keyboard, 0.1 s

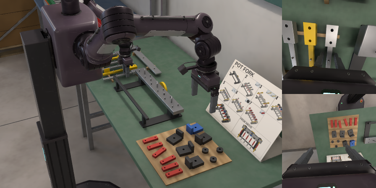R 204 720 1045, 0 100 0, -40 0 92, 110. L -117 1068 1854, 0 100 0, 42 0 -91, 34. Base. Camera 1084, -1 55 84, 100 3 0

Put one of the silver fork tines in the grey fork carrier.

L> x34
